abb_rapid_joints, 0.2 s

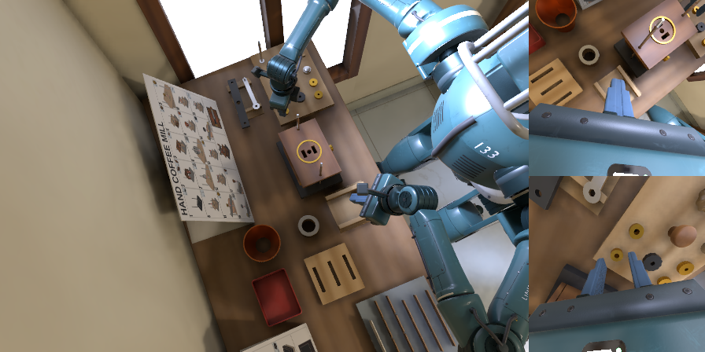R joints 64 74 -78 110 -101 80 -103, 395 -361 54, 0 0 -100, -64 -76 0, 36. L joints 105 34 -103 137 -115 60 -116, 351 9 186, 36 -41 -84, -74 -67 1, 0. Torso joints 384. Base. Camera 576 215 1241, -3 -31 -95, -93 37 -9
T_ROB_R: MoveAbsJ [63.6,73.8,-77.6,110.1,-101.2,80.3,-103.4], vmax, fine, tool0;
T_ROB_R: g_MoveTo 36.3;
T_ROB_L: MoveAbsJ [104.6,34.1,-103.3,136.7,-115.3,59.8,-115.8], vmax, fine, tool0;
T_ROB_L: g_MoveTo 0.0;
Set_torso [383.8];
Set_base [0.0,0.0,0.0];

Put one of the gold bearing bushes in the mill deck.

T_ROB_R: MoveAbsJ [63.6,73.7,-77.7,110.1,-101.2,80.3,-103.4], vmax, fine, tool0;
T_ROB_L: MoveAbsJ [104.6,34.0,-103.3,136.7,-115.1,59.8,-115.9], vmax, fine, tool0;
T_ROB_L: g_MoveTo 1.1;
Set_base [0.0,-0.2,0.0];
